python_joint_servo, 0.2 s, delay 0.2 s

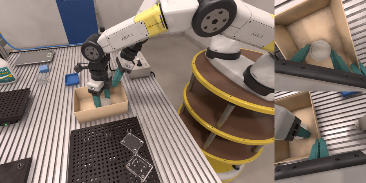R joints -14 40 -12 107 -18 7 21, 705 -103 64, 46 3 -89, 2 -100 -3, 3. L joints -11 67 8 53 -18 61 -12, 771 -26 30, 4 -3 -100, -57 -82 0, 69. Camera 757 460 502, -21 -72 -66, -96 28 1
right.servo_j([-0.244, 0.701, -0.201, 1.870, -0.314, 0.118, 0.372])
right.gripper.move(0.003)
left.servo_j([-0.188, 1.168, 0.145, 0.919, -0.308, 1.068, -0.214])
left.gripper.move(0.069)

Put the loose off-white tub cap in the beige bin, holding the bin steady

right.servo_j([-0.246, 0.703, -0.203, 1.870, -0.314, 0.116, 0.372])
right.gripper.move(0.004)
left.servo_j([-0.189, 1.194, 0.143, 0.899, -0.309, 1.058, -0.215])
left.gripper.move(0.065)
